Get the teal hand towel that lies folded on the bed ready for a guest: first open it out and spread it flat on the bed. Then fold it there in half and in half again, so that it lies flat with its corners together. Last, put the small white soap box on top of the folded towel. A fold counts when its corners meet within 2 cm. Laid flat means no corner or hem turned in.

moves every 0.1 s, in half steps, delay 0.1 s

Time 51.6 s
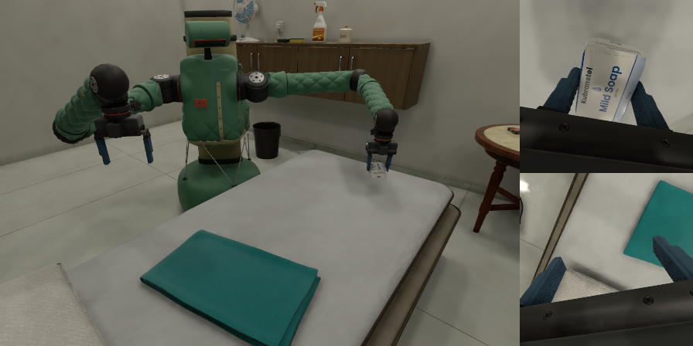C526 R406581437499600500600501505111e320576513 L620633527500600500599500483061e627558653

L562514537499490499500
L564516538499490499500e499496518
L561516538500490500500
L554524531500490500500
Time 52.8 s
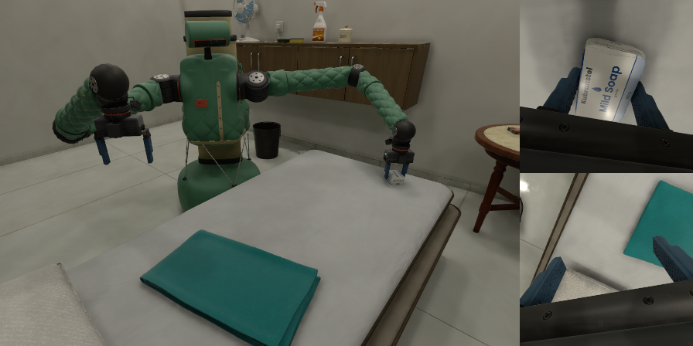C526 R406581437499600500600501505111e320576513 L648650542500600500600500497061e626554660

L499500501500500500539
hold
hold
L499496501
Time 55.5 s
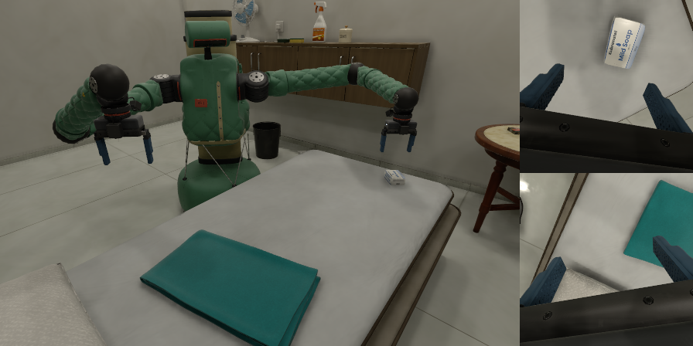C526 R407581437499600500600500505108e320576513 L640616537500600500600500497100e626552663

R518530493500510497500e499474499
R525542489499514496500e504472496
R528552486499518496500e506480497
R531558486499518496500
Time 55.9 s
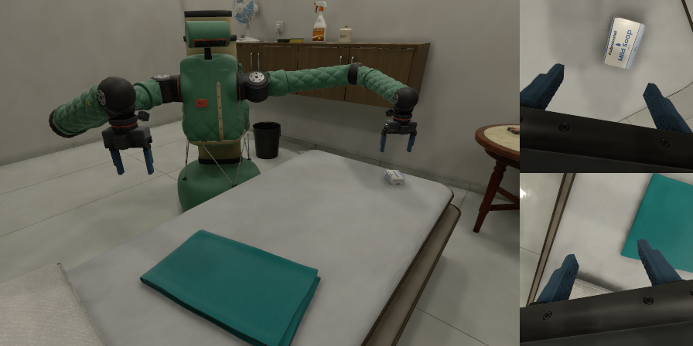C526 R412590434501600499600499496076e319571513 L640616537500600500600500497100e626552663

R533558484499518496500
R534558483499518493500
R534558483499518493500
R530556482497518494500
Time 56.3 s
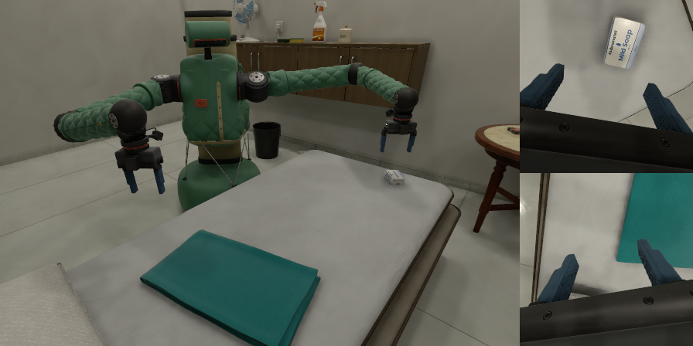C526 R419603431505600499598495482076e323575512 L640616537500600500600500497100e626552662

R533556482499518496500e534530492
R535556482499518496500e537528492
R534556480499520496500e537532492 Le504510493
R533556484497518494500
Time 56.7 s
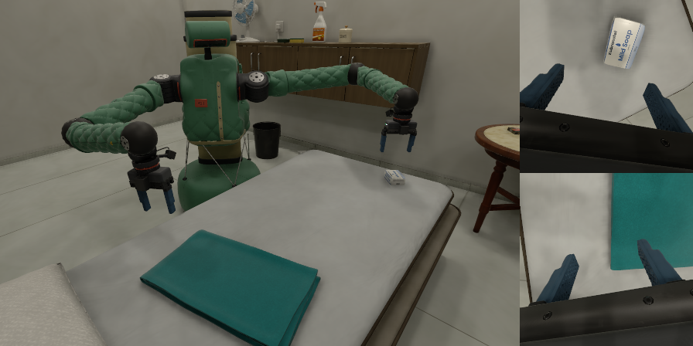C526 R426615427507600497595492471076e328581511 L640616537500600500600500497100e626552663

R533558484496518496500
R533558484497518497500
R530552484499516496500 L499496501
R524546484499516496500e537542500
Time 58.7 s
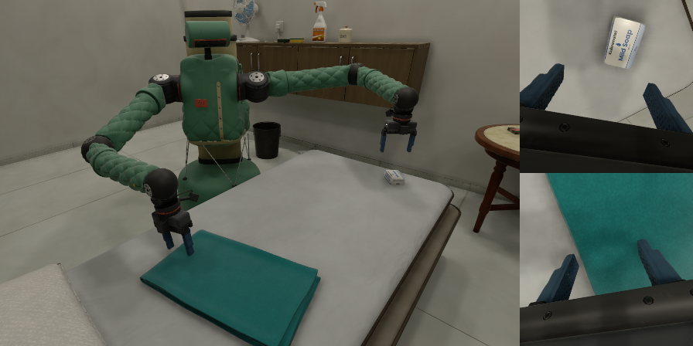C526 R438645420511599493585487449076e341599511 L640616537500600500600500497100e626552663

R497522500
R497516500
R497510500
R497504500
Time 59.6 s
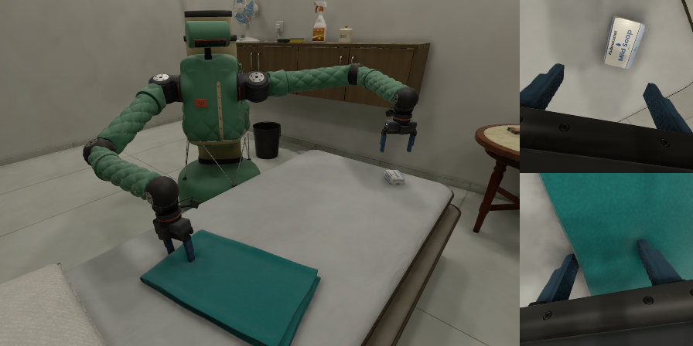C526 R438651419512599493585486450076e342602512 L640616537500600500600500497100e626552663

R499500501500502500497
hold
R497498503501500501497
hold
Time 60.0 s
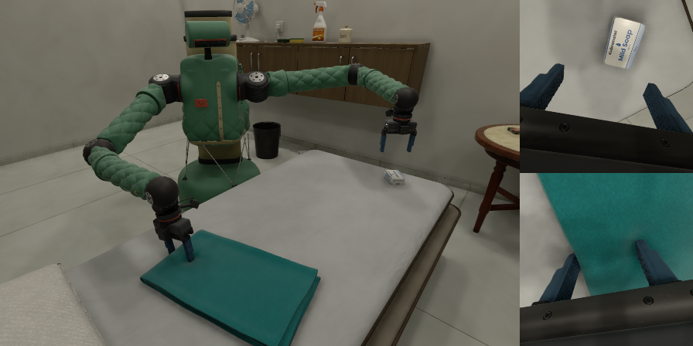C526 R438651419512599492585486449069e341602512 L640616537500600500600500497100e626552663

R499500501500500500497
R499500501
R499498501501500501497
hold
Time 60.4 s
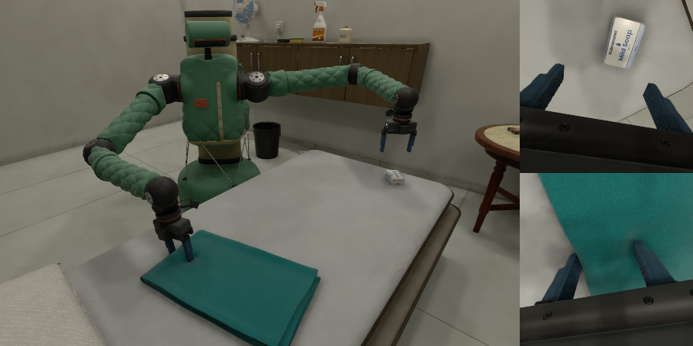C526 R438652419513599492585485449066e341602512 L640616537500600500600500497100e626552663

R499500501500500503497
hold
R497498503500500500497
Re506496497
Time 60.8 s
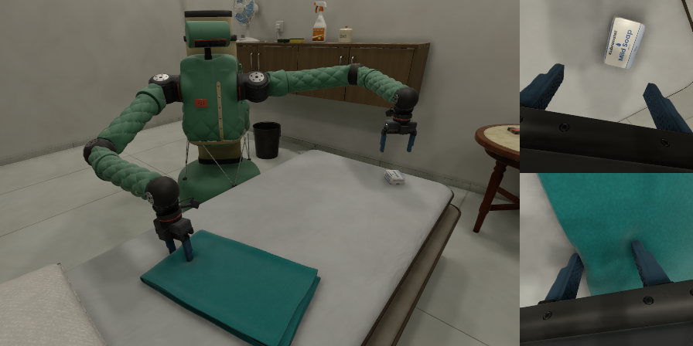C526 R439651419512599492585486449059e342602512 L640616537500600500600500497100e626552663

R499500501501500501497
hold
R497500503500500500497
R497500503500500500500
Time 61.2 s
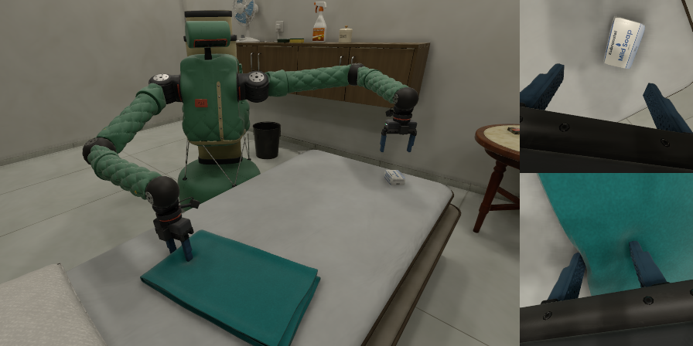C526 R439651419512599493585486449057e342601511 L640616537500600500600500497100e626552663

R499500501501500501497
R499500501
R497500503500500500497
hold
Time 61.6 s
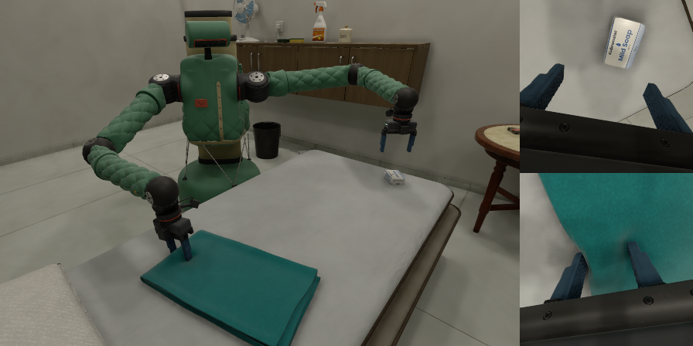C526 R438651419512599493585486449050e341601511 L640616537500600500600500497100e626552663

R499500501501500501497
hold
R499502501499500501497
hold
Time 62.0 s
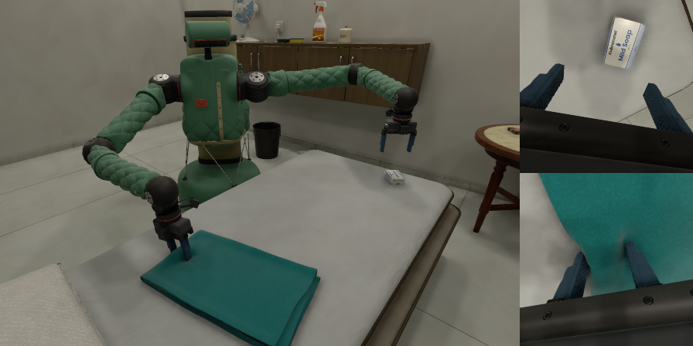C526 R438651419512599493585486449046e341601511 L640616537500600500600500497100e626552663

R497500503501500501497
R499500501
R499502501501500501497
hold
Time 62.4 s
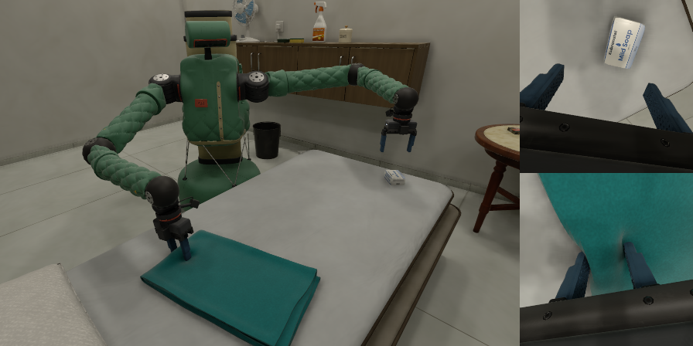C526 R439651419512599493585486449043e341601511 L640616537500600500600500497100e626552663

R497502503500500500497
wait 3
R497504503
hold
hold
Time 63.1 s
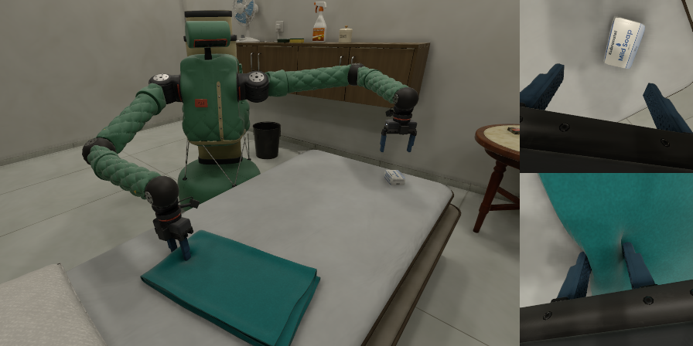C526 R438651419512599492585485449042e341601512 L640616537500600500600500497100e626552663

R497504503501500501496
hold
R497504503501500501496
hold
R499504501500500503496
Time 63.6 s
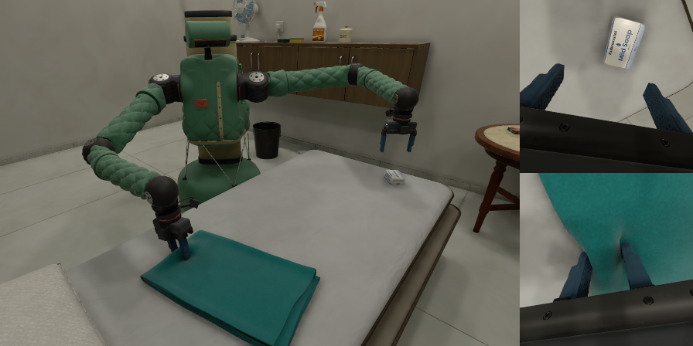C526 R438651419512599493585486449038e341601512 L640616537500600500600500497100e626552663

hold
R497504503501500501496
hold
R497506503501500501496
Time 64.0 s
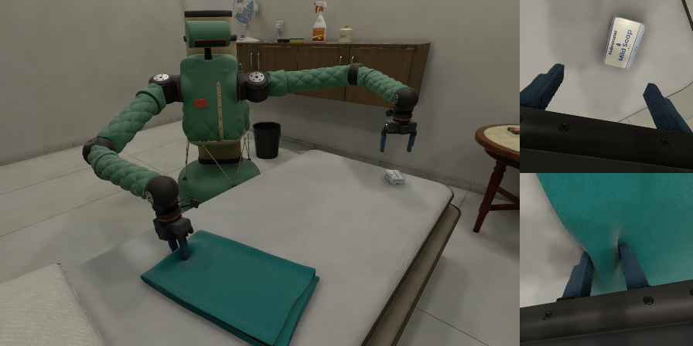C526 R438651419512599493585486449034e341601511 L640616537500600500600500497100e626552663

hold
R497506503501500501496
hold
R497506503501500501496
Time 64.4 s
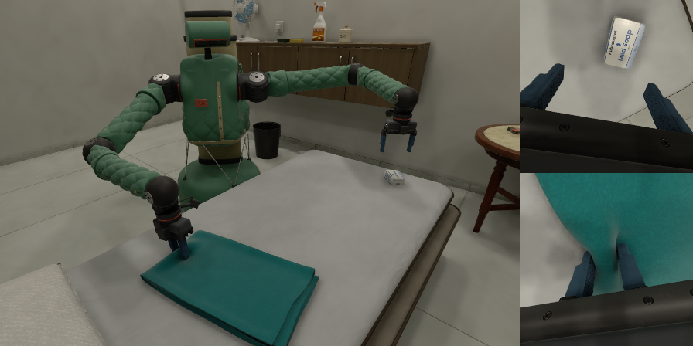C526 R439651419512599493585486449029e341601511 L640616537500600500600500497100e626552663

hold
R497506503501500501496
hold
R496506504501500501496
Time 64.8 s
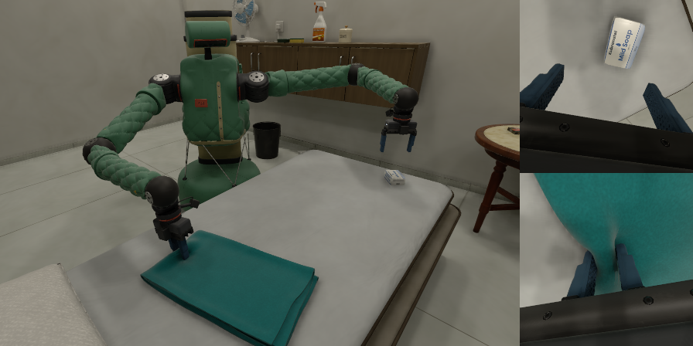C526 R439651419512599493585486449026e342601511 L640616537500600500600500497100e626552663

hold
R496506504500500503496
hold
R497506503501500501500
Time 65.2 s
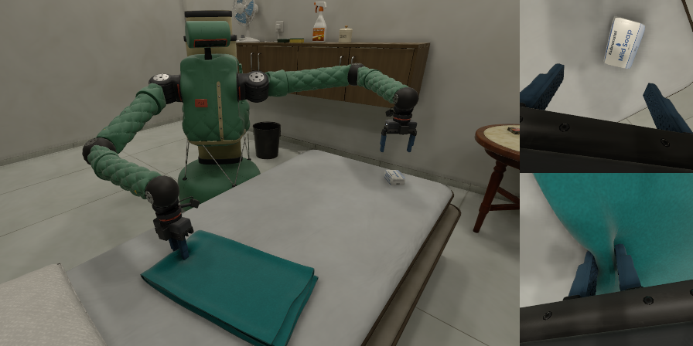C526 R439651419512599492585486450024e341601511 L640616537500600500600500497100e626552663

R497506503501500501490
R496504504501500501490
R496504504501500501491
R497504503501500501491
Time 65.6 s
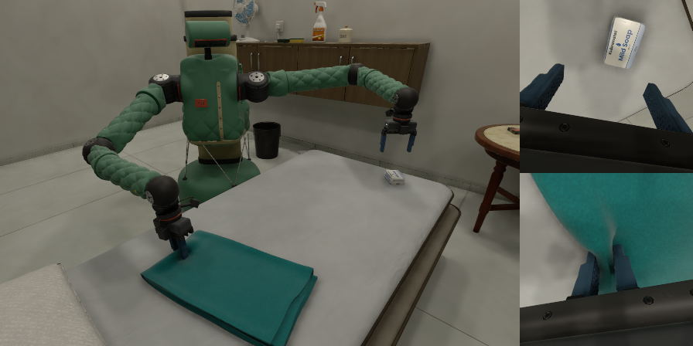C526 R439651419512599492585485449017e341601511 L640616537500600500600500497100e626552663

R497502503501500501492
R496502504501500501492
R496500504501500501492
hold
R497500503
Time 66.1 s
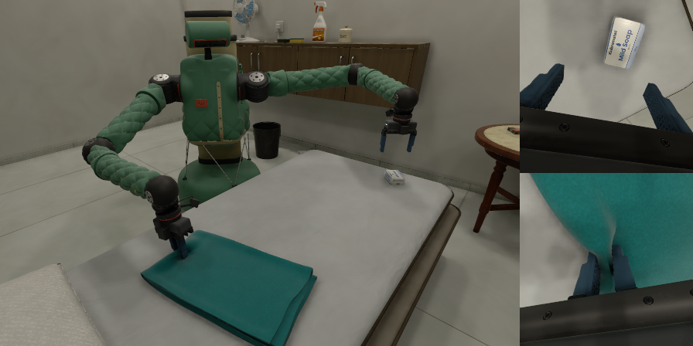C526 R438651419512599492585486449017e341601511 L640616537500600500600500497100e626552663

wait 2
R496490504
R496480504
R494470506
R494462506
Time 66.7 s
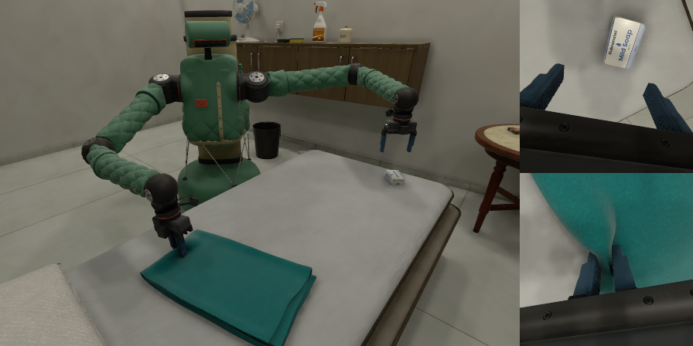C526 R438649420512599493585486449016e341600511 L640616537500600500600500497100e626552663

R494450506
R494444506
R494444503e501474493
R492448503
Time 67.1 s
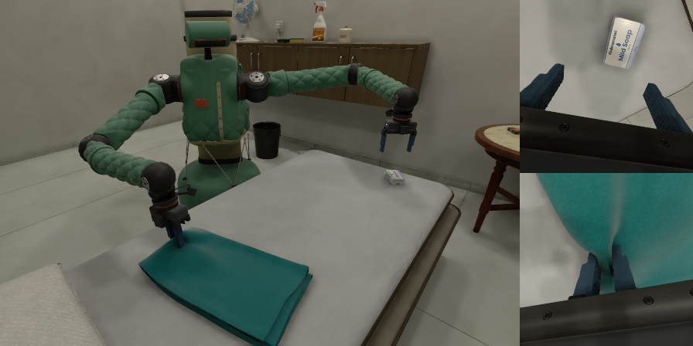C526 R437640421512599493585486449016e339597511 L640616537500600500600500497100e626552663

R492448503
R493448504
R492452506
R490454504
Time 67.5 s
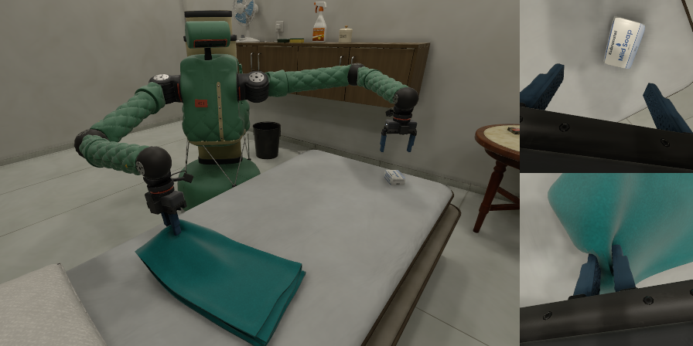C526 R436630421512599493585486449016e337591510 L640616537500600500600500497100e626552663

R492464503
R496474504
R497486503
hold
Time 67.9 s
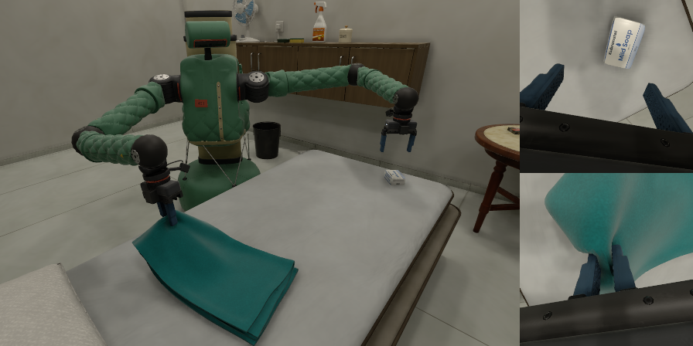C526 R434622422512599493585486449016e336589510 L640616537500600500600500497100e626552663

hold
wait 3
R500494503
hold
R499494501
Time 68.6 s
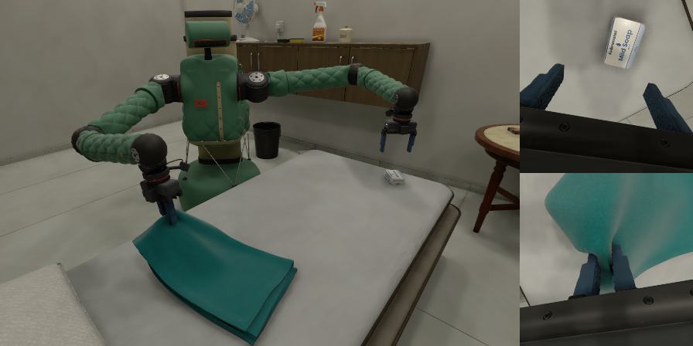C526 R434621422512599493585486449016e336588510 L640616537500600500600500497100e626552663

hold
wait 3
R497486503
R497476503
R499466501
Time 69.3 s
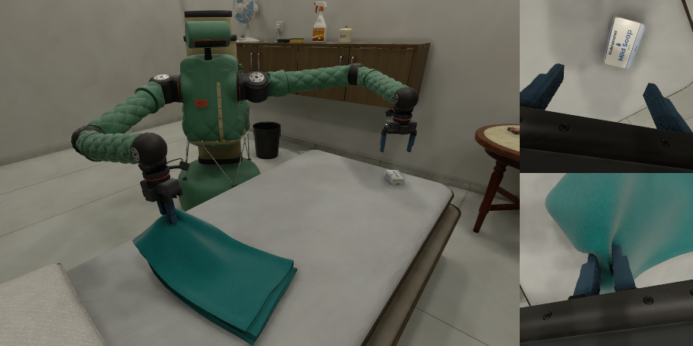C526 R434620422512599493585486449016e336588510 L640616537500600500600500497100e626552663

R501460501e511480494
R501450501500498500500e513474493
R499442501e513474493
R499436501500498500500e513470493
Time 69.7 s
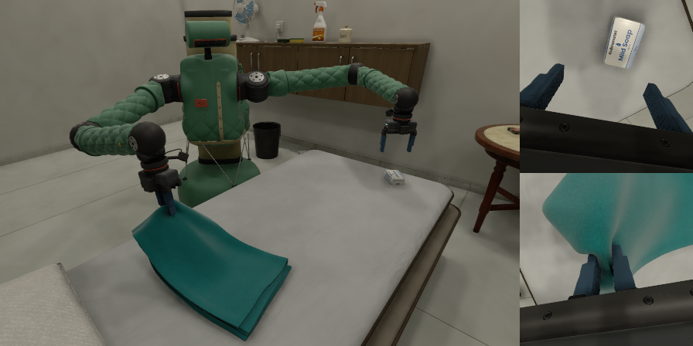C526 R434612422512599493585486450016e336583509 L640616537500600500600500497100e626552663

R499428501
R497426503500498500500
R494430503
R496430501
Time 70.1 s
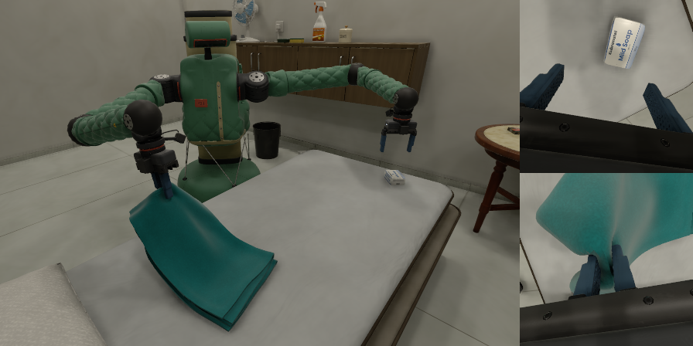C526 R434598422512599493586487451016e337576508 L640616537500600500600500497100e626552663

R500428500500498500500
R501424501500494500500
R499426501500490500500e520460494
R497426500500486503500e527454493
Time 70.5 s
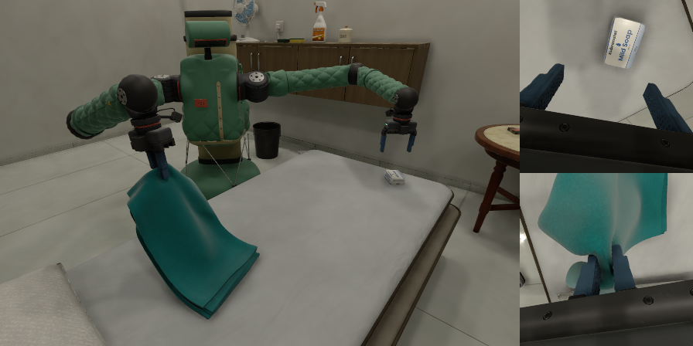C526 R434584422512599494587487453016e339569507 L640616537500600500600500497100e626552663

R499430499500484503500e530454493
R501430499500482503500e527438496
R500432497500482503500e524434499
R501426499500482503500e530432499
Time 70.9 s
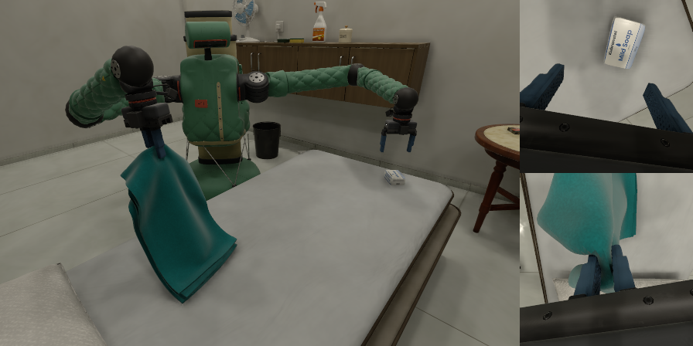C526 R434570422510599495592489462016e343557506 L640616537500600500600500497100e626553663

R501426501501480504500e533428501
R504436501501478504500e534438503
R504446501501476504500e538446501
R500464500500472503500e528456503
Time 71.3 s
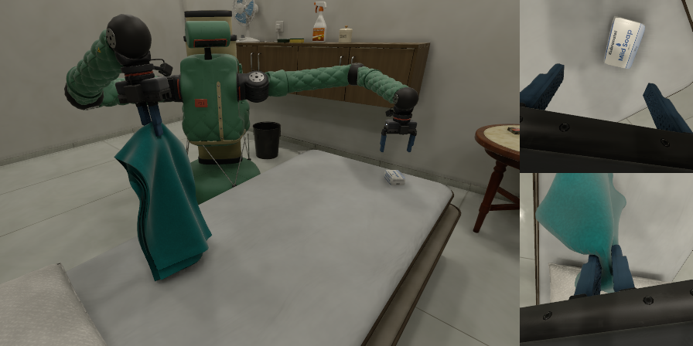C526 R435554421508600498597492478015e347541507 L640616537500600500600500497100e626552663

R499476501499472501500e523472500
R500482503499472501500e521488499
R500486503500472503500
R500486503500472503500
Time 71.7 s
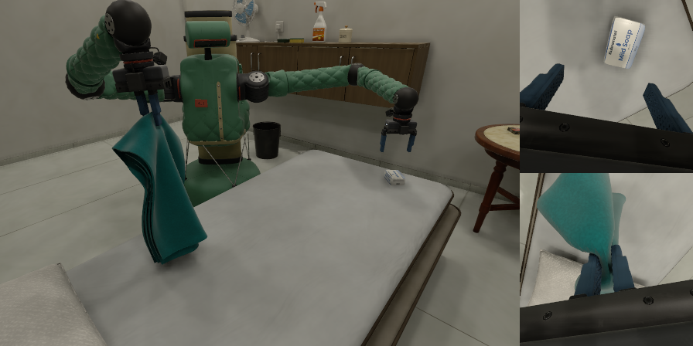C526 R435549421506600499600494498015e349534508 L640616537500600500600500497100e626552663

R500486503499472501500
R499486501499472501500
R497488500499472501500e520482500
R497488503499472501500e513472504
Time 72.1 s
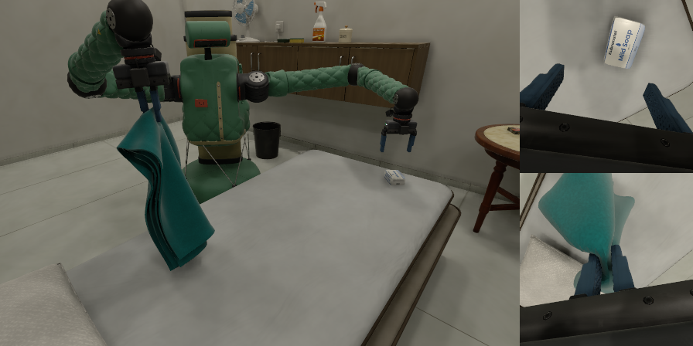C526 R436547421504600500598496519015e351533508 L640616537500600500600500497100e626552663

R496486504499472501500e516480501
R497488503500472503500e520496500
R500494500500472503500e525500497
R500492500499472501500
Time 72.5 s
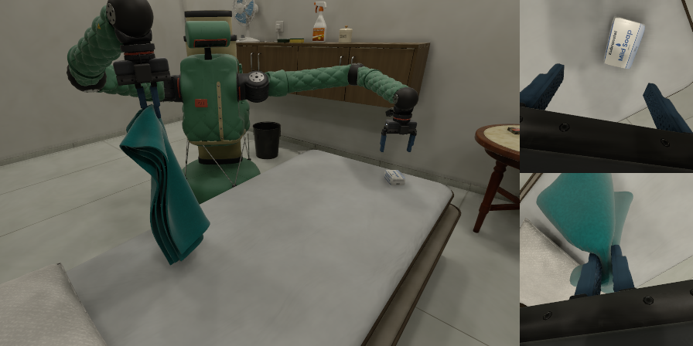C526 R436545421503600500593498537014e351528509 L640616537500600500600500497100e626552663

R499492501499472501500
R499492501499474501500
R499494501500476503500
R497494503501480501500
